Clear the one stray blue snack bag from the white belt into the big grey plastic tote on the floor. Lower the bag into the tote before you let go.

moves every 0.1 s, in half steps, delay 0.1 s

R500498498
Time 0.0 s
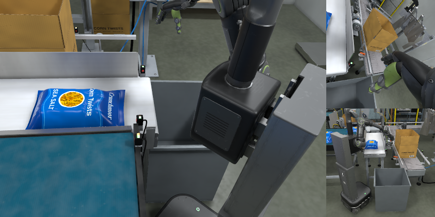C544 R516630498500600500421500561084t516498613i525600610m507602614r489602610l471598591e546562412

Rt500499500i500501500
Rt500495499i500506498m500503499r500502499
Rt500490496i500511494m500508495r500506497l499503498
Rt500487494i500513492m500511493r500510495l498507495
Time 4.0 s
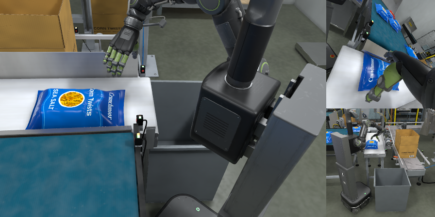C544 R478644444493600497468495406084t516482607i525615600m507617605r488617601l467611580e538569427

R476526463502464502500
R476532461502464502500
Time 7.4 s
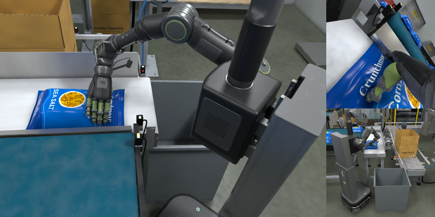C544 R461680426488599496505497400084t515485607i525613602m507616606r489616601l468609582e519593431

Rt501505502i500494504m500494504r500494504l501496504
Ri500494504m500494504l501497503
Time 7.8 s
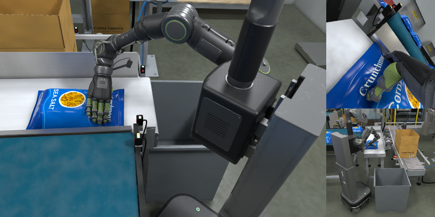C544 R461680426489599496505497400084t515485607i524609605m507612609r489612604l469606585e519593431

Ri501492504m500492504r499494504l501496503
Ri501493504m500492504r499493504l501496503
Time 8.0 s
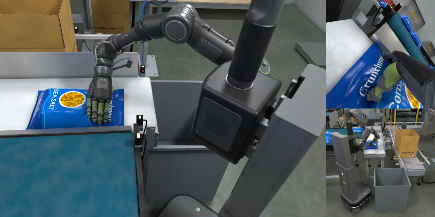C544 R461680426489599496505496400084t515485607i525606607m507610611r489610606l469604586e519593431

Ri500493503m500491503r499491504l501496503
Rt501500500i501492503m500491502r499492504l501496503
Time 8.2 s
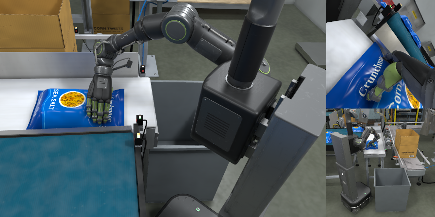C544 R461680426489599496505496400084t515485607i524603608m507608613r489607607l470603587e519593431

Rm500491501l501494504
Rm500493501l501494504
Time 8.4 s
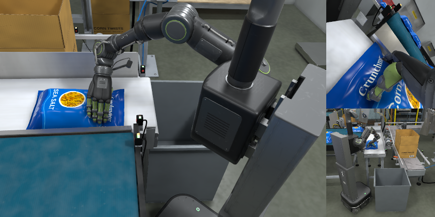C544 R461680426489599496505496400084t515484607i524600610m507604613r489604609l470600589e519593431

Ri501495501m500496501r499495502l501495503
Rr499495502
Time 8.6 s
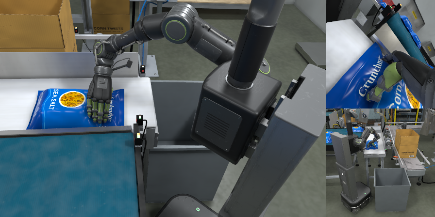C544 R461680426489599496506496400084t515484607i524598610m507602613r489603609l471597591e519593431

Ri501495502l500497502
Ri501494502r499495502l500497502
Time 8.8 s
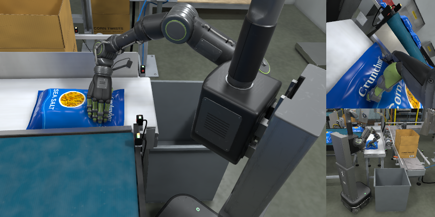C544 R461680426489599496506496400084t515484607i524596611m507602614r489602610l471596592e519593431

Ri501499500m499493500l500497502
Ri501500500r499495501l500496502
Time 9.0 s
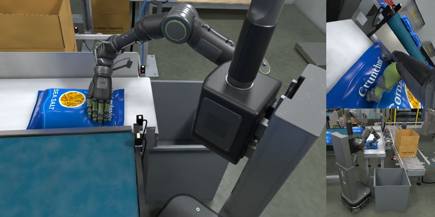C544 R461680426489599496506496400084t515484607i524595611m507601614r489601610l471595592e519593431

Rm499493501
Rm500492501r499497501
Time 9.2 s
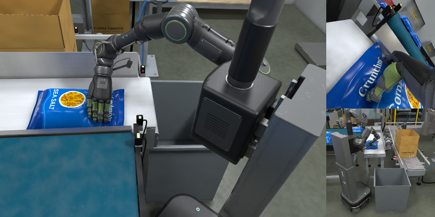C544 R461680426489599496506496400084t515484607i524596611m507598614r489600610l471594593e519593431

Rr499494501
Ri501499501m500498501r499490501l500497502
Rt501513504i500493502m499495501l500496502
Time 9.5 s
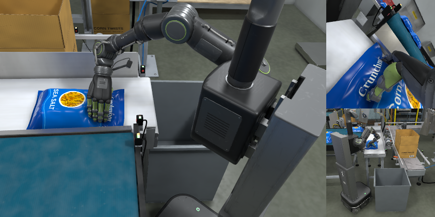C544 R461680426489599496506496400084t515484607i524595611m507598614r489598610l471593593e519593431

Rt501525506i500487503m499491501r499493502
Rt501534505i500483502m499489500r499491502
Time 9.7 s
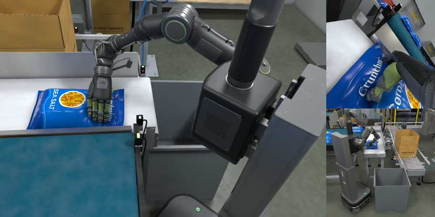C544 R461680426489599496506497400084t515489609i524592612m507596615r489596610l471591594e519593431

Rt502535502i500482502m500487500r499492502l500496502
Rt503534500i500484500m500487499r500494501l501492503
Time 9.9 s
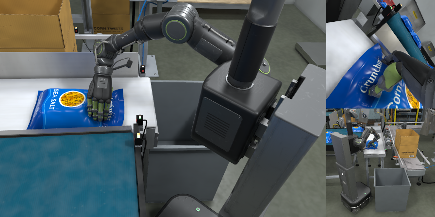C544 R461680426488599496506497400070t514500612i523583613m506589615r489594611l471591594e519593431

Rt504532500i500485500m500488499l501491503
Rt504535498i500480499m499484498l501489503
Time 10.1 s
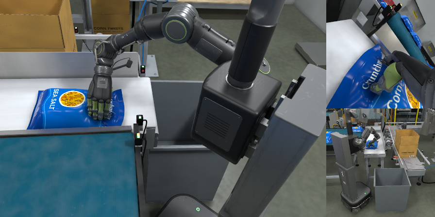C544 R461680426488599496506497400061t513506612i523580614m507585614r490592611l472587596e519593431

Rt505534497i500480498m499485498r499496501l500498501
Rt505533495i500481498m499486498
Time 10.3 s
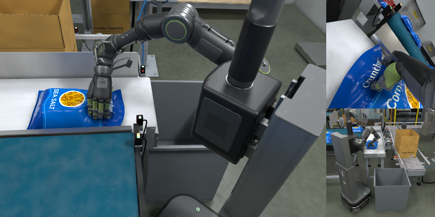C544 R461679426488599496506497400049t513511614i523574614m506579614r490590612l473584597e519593431

Rt505532493i500482497m500487498l499500500
Rt505532492i500481496m500485498
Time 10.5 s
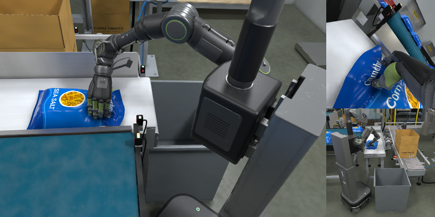C544 R461679426488599497505497400038t513518613i523570614m507575614r490588612l473586596e519593431

Rt505531491i500480495m500485497r499500500l499499500
Rt506530491i500481495m499485497l499501500
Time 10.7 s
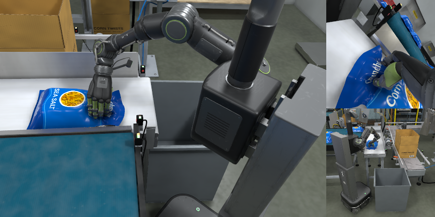C544 R461680426488599496505497400032t513521612i524567613m507572614r490587612l473585596e519593431

Rt506529491i499482495m499485497l499502500
Ri499483495m499485497r499501500
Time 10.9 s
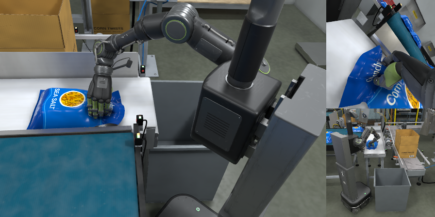C544 R461680426488599496505497400025t514525612i524562612m506570615r490587612l473587596e519593431

Rt505528491i499484495m499484496l499499501
Rt505528490i499484494m499484495r499501500l499498501
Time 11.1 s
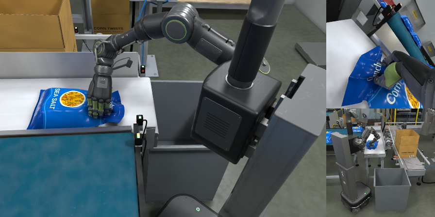C544 R461680426488599496505497400021t514526612i524559612m506568615r490586612l473587596e519593431

Rt506528490i499484494m500483495
Rt506528490l498499500
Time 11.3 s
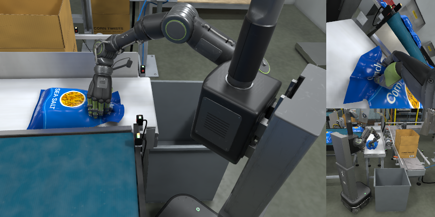C544 R461680426488599496505497400017t514528611i524557611m507565615r490585612l473586596e519593431

Rm499485495r499502499l498499501
Rt506529489i498486494m498484495l499498501
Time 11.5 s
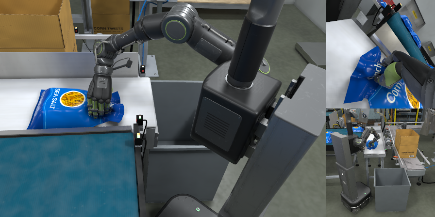C544 R461680426488599496505497400015t514529612i525555611m507563615r490585612l473585597e519593431

Rm498484495r499501500l499498501
R502504500t506525491i499487495m499486496r499498500l499499500
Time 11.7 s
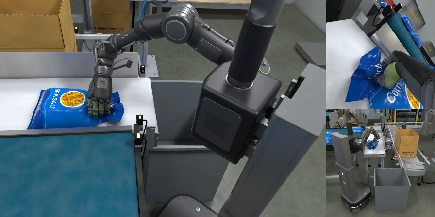C544 R461680426488599496505497400013t513530611i521555611m506561615r489585612l473585597e519593431

R500490500t506522492i502489495m499488496r499499500l499499500
R502472498t506521493i503490496l499498501
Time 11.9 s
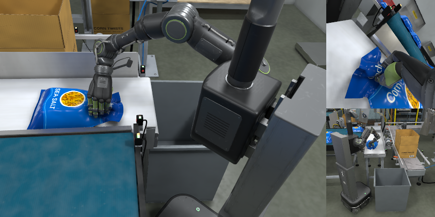C544 R461679426489599496506497400013t513529612i521554610m506561616r489583612l473583597e519592431

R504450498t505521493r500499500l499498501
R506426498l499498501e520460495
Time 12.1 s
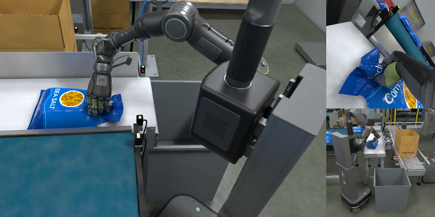C544 R461674426490599496505496400013t514528612i526554611m506561615r489583612l472581598e520589429

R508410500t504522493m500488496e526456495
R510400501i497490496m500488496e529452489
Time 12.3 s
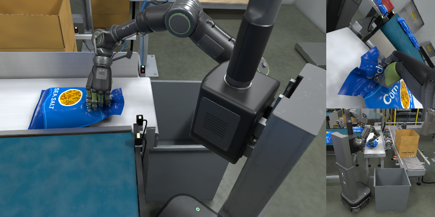C544 R462665426490599496505497400013t514528612i526554610m506560616r489582612l472580598e523585429

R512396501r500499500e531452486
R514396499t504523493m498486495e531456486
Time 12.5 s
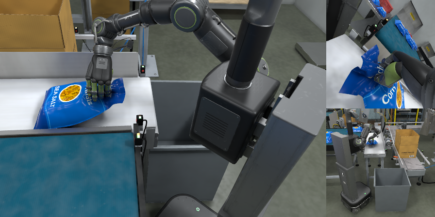C544 R463652427490599496505497400013t514527613i527552610m508560616r489582612l472580598e526579427

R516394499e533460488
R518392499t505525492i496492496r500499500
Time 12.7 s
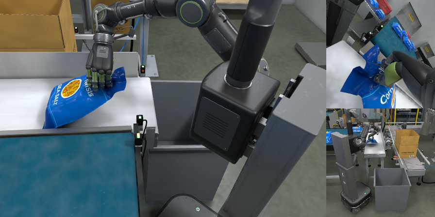C544 R465641427490599496505497400012t514527613i526552610m506559617r489582612l472580598e530575426

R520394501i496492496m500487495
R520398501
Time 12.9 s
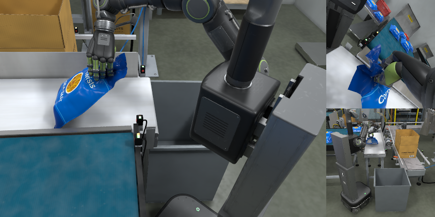C544 R466633427490599496505497400012t514527613i524553610m506559617r489581612l472580598e533571425

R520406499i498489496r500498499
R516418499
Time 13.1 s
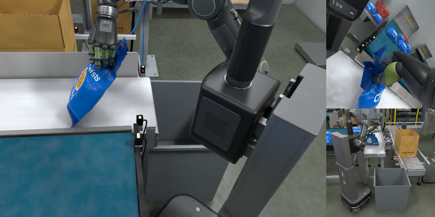C544 R468623427490599496505497400011t515527613i523554610m508556616r489580612l472580598e536569423

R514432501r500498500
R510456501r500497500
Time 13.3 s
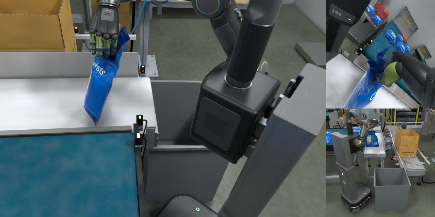C544 R470614427490599496505497400010t515527613i524552610m507554615r489579611l472580598e538568423

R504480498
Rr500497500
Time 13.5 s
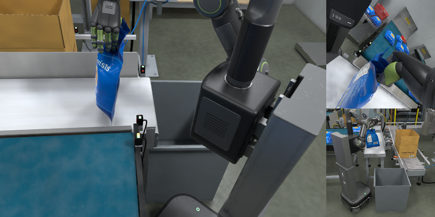C544 R470613427490599496505496400009t515527614i524552610m507553615r489577611l472580598e538568423

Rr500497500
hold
